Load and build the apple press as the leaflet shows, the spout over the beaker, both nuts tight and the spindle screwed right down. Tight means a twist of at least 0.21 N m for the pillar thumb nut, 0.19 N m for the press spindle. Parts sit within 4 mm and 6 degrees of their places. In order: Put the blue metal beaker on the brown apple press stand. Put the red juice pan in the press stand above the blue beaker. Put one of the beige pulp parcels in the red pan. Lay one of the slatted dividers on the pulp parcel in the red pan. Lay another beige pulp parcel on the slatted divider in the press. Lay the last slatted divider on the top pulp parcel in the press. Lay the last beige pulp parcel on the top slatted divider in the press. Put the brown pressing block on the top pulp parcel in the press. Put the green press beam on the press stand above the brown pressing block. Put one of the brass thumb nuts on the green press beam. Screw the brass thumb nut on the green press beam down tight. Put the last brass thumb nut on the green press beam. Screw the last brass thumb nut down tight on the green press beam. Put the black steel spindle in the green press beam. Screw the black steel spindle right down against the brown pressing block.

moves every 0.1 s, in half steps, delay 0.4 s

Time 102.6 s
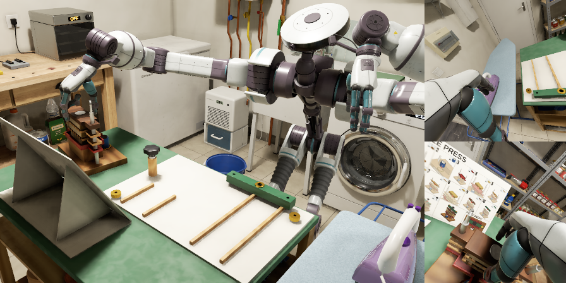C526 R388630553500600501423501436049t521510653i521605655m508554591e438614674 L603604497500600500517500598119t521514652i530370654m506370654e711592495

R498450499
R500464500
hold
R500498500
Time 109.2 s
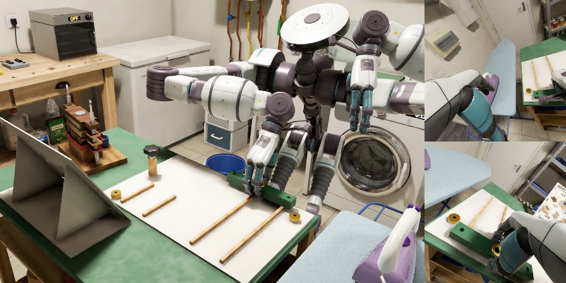C526 R541664496500600500436500423031t521532653i533584655m509583655e458608574 L603604497500600500517500598119t521514652i530370654m506370654e711592495

R500496500t502524493i498487497m499489496
R497482501
R491464503e495476511
R472454510t503524493e482468531
R449452519
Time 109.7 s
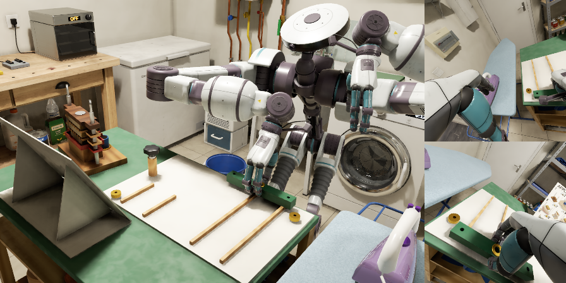C526 R541664496500600500436500423028t521534653i534582654m509583654e458608574 L603604497500600500517500598119t521514652i530370654m506370654e711592495

R427454526500502500500
R415454530
R412454530500504500500e458482585
R411454532500504500500e459484590
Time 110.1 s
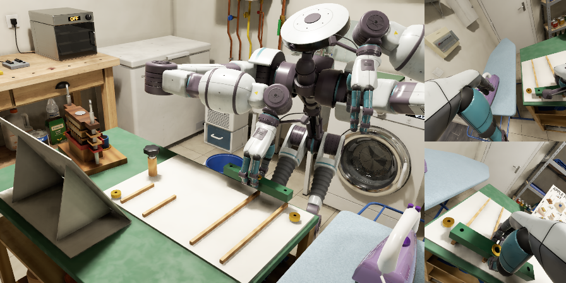C526 R537657498500600500436500423028t521534653i533582655m508583654e456604577 L603604496500600500517500598119t521514652i530370654m506370654e711592495

R409456535500504500500e463490595
R406460536500504500500e464496596
R406460536502504501500e472498589
R407458534502504501500e475500587
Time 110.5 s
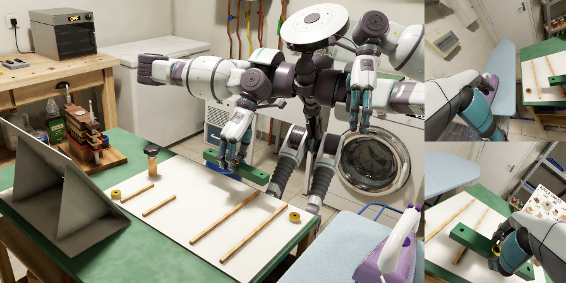C526 R517646505500600500434500425028t521534653i533582655m508583654e445601599 L603604497500600500517500598119t521514652i530370654m506370654e711592495

R408458533e480498588
R408458533500504500500e486496582
R407458531e489500577
R405458530500504500500e490502575
